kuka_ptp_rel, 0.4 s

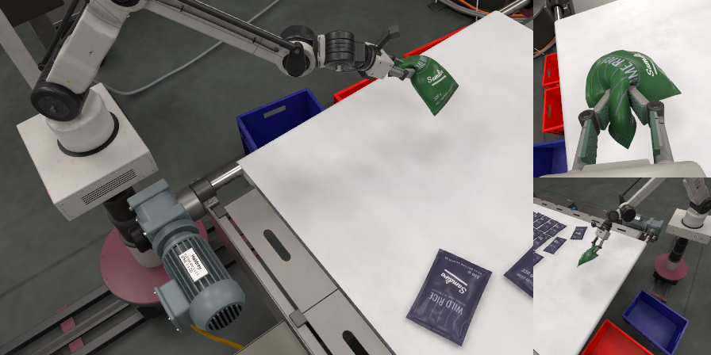R joints 39 44 122 31 44 140, 816 -521 1133, 78 -18 -60, -22 -98 0, 12. Torso joints 405. Camera 39 -1205 2063, 25 54 -80, 82 -55 -12

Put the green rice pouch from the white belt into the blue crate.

PTP_REL {A1 -5.05, A2 -3.66, A3 3.18, A4 0.32, A5 0.52, A6 -0.71}
GRIP(6.7)
